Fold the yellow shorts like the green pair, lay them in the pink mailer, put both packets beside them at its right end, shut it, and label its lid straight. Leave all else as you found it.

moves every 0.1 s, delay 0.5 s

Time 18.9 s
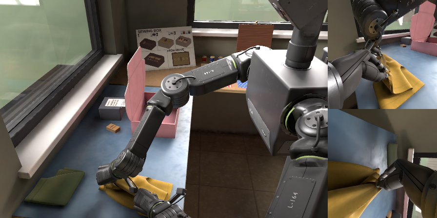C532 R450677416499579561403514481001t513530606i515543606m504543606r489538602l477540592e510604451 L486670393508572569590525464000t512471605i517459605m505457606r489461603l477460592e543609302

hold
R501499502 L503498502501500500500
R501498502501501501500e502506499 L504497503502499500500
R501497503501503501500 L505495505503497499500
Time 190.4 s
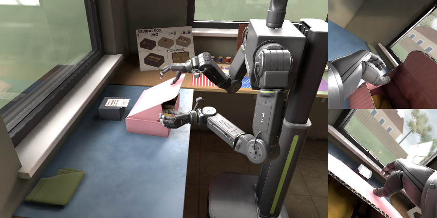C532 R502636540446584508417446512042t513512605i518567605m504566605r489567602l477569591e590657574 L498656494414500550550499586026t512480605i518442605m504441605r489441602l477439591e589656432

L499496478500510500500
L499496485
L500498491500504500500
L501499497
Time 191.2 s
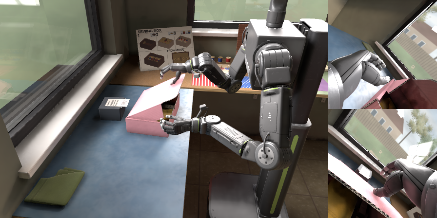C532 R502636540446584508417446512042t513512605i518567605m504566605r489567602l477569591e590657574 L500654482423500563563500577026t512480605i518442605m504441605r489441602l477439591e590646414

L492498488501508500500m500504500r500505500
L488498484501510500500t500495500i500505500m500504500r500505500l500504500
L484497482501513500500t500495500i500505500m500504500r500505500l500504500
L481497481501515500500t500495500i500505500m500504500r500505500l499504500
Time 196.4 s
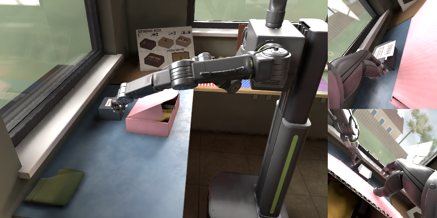C532 R502636540446584508417446512041t513513604i518567605m504566605r489567602l477569591e590657574 L447667518493599513553515417000t512447597i518462604m504459603r490458602l477456591e517592457

L502500500t505484489i498514492m501505497
Lt505484488
Rt500498500 Lt504490493i499512493m500504497
Lt504487490i498513492m500505497
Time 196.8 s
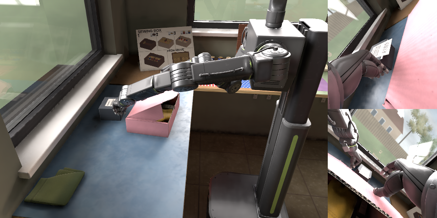C532 R502636540446584508417446512041t513512604i518567605m503566605r489567602l477569591e590657574 L448671520493599512553514416000t512447597i518463604m503459603r490458602l477456591e517595459

Lt505485489i498514492
hold
L501498500t506486490
L501496500
Rt500497500 L502492500
L503489500
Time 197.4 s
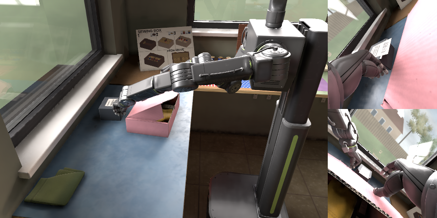C532 R502636540446584508417446512042t513512604i518567605m503566605r489567602l477569591e591657574 L448671520493599512553514416000t511445596i517465602m503460602r490458602l477456591e517596460

L504486501
L506484502
L507484503
L508485504499501500500
L510487506498502499500
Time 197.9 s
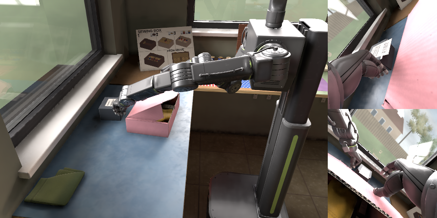C532 R502636540446584508417446512042t513512604i518567605m503566605r489567602l477569591e591657574 L448671520493599512553514416000t511445596i517465603m503460602r490458602l477456591e517595459

L513489507497503499500
L515491509496504498500
L516493508496504498500
L516495507
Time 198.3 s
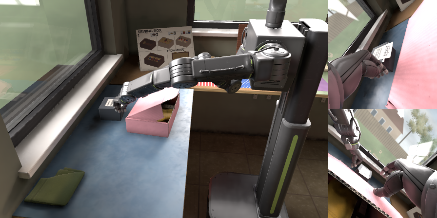C532 R502636540446584508417446512042t513512604i518567605m504566605r489567602l477569591e590657574 L449666520493599512553514416000t511445596i517465603m503460602r490458602l477456591e517590458

L515500505498502499500
L513502503
L510505502
L507504502
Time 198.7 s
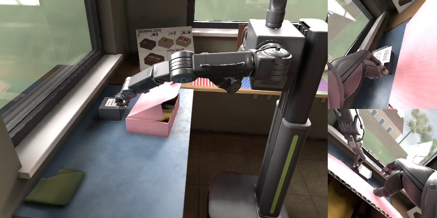C532 R502636540446584508417446512042t513512604i518567605m504566605r489567602l477569591e590657574 L452663522494599510551512415000t511445596i517465603m503461602r490458602l477456591e517585458

L504502501
hold
hold
hold
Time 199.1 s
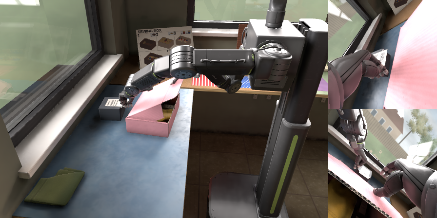C532 R502636540446584508417446512042t513512604i518567605m504566605r489567602l477569591e590657574 L457663524495600507548509413000t511445596i517465603m503461602r490458602l477456591e517581459

L501500500
L501501500
L501503500
L502504500
L502504500
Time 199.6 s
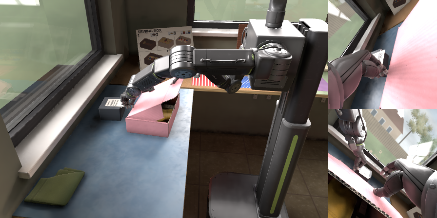C532 R502636540446584508417446512042t513512604i518567605m504566605r489567602l477569591e590657574 L458664524496600507548508413000t511445596i517465603m503461602r490458602l477456591e517581459

L502504500
hold
hold
Rt499497501
hold
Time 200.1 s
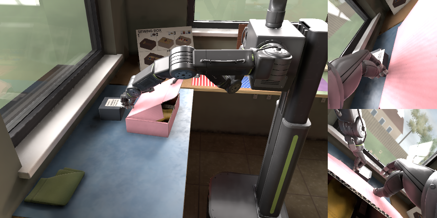C532 R502636540446584508417446512042t513512604i518567605m504566605r489567602l477569591e590657574 L458664524496600507548508413000t511445596i517465603m503461602r490458602l477456591e517582459

L502503499
hold
hold
Rt499499499
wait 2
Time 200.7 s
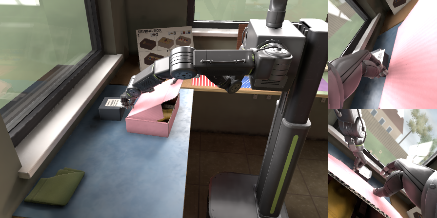C532 R502636540446584508417446512043t513511605i518567605m503566605r489567602l477569591e590657574 L458664525496600507548509413000t511445596i517465602m503461602r490458602l477456591e517582459

R501499498t500495500i500506500m500506500r500506500l501504501
R501497496
R503495492500499500500t501495500m500505500
R505494488500498500500t501495500l500502499
R507493485500497500500t501495500e499502485
R508492485t501495500e502503480
R509492484500498501500
R509492484500498501500e505503480
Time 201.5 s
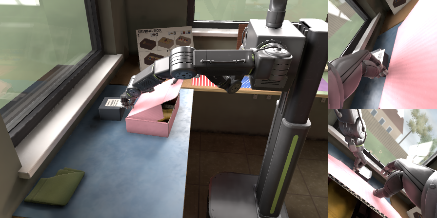C532 R502635539446584508417446512050t512509605i518572605m503571605r489573602l477573592e590657573 L458664524496600507548509413000t511445596i517465602m503461602r490458602l477456591e517582459

R510491485500498502500l500500501
R511491486500498503500
R512491487500499504500t501498499
R512492488500499504500
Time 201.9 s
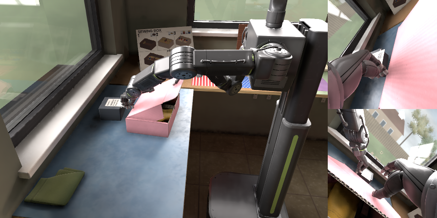C532 R504633535446584506417446510054t512506605i518573605m503572605r489573602l477574591e590658570 L458664524496600507548509413000t511445596i517465603m503461602r490458602l477456591e517582459

R510494490500499504500t500502500
R508495493500499503500
hold
hold
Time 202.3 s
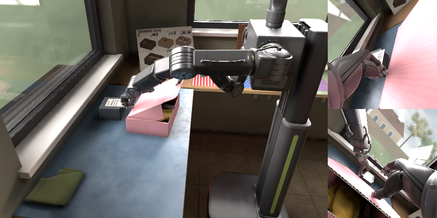C532 R507630530444583505418444508056t513504605i518573605m503572605r489573602l477575592e591658564 L458664524496600507548509413000t511445596i517465603m503461602r490458602l477456591e517582459

R501499499
hold
hold
hold
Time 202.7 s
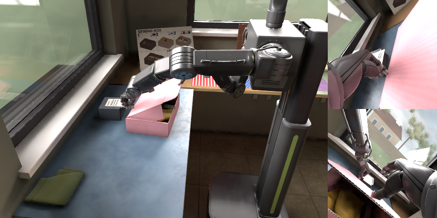C532 R510629527441580505420441507055t513505604i518573605m503572605r489573602l477574592e593659563 L458664524496600507548509413000t511445596i517465603m503461602r490458602l477456591e517582459

hold
R500500499
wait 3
R502500499500500501500
R503501498
R504503497501500502500
R504505497
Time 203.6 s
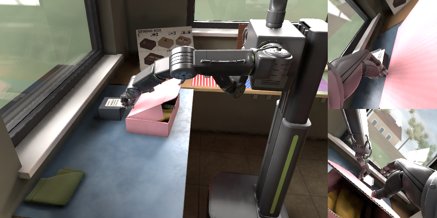C532 R510628527440580505420440507054t513506604i518573605m503572605r489573602l477574592e593659563 L458664524496600507548509413000t511445596i517465603m503461602r490458602l477456591e517582459

R505507498
R505509499500500501500
R505510499500500502500t500499500
R504510498
R503510499
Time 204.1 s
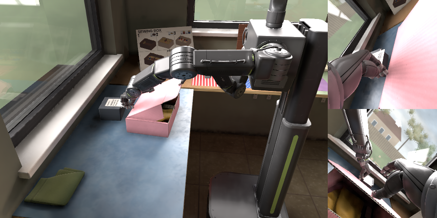C532 R510629526440580505421439507054t513506604i518573605m503572605r489573602l477574592e594659563 L458664524496600507548509413000t511445596i517465603m503461602r490458602l477456591e517582459

R502510500500500501500
R501511501500500502500t500498500
R501511501
R500511501 L501503500
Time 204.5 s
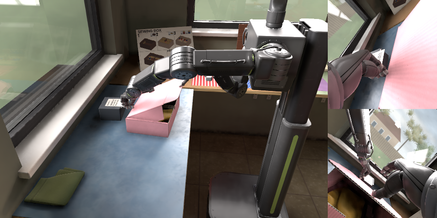C532 R512631526438579505422438507053t513507604i518573605m503572605r489573602l477574592e596660565 L458665524496600507548509413000t511445596i517465603m503461602r490458602l477456591e517582459

R500509500500500501500
R499508500t500498500
R499506500500500501500
hold
